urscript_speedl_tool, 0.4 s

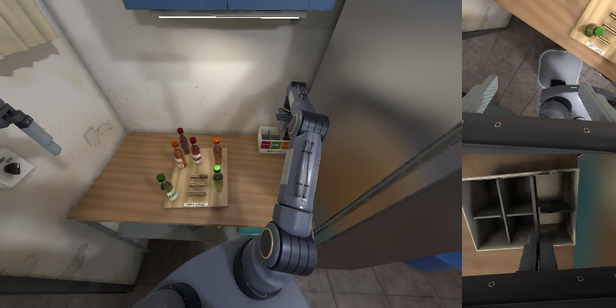R 291 545 672, 0 100 0, 100 0 -3, 2. L -425 232 198, 0 100 0, 91 0 42, 110. Base. Head -25 48. Camera 706, 0 75 67, 100 0 0

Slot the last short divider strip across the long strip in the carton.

speedl(in_tool([0.000, 0.000, 0.042, 0.00, 0.00, 0.00]), a=5) # right
rq_move(254) # right
speedl(in_tool([0.000, 0.000, 0.000, 0.00, 0.00, 0.00]), a=5) # left
rq_move(0) # left
set_base([0.000, 0.000, 0.000])
set_head([0.00, 0.00])
